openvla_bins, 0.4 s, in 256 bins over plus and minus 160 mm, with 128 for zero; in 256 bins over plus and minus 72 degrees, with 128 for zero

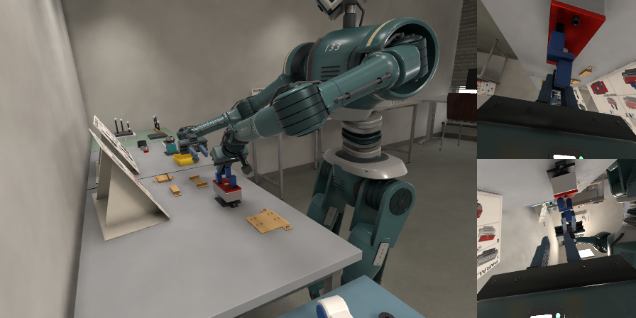R -142 -17 1054, 44 39 -81, 90 -17 40, 28. L -55 31 973, -27 50 83, -90 18 -40, 17. Base. Camera 421, -7 -96 -28

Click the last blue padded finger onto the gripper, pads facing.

128 128 128 128 128 128 64 127 120 125 128 128 128 0 128 128 128
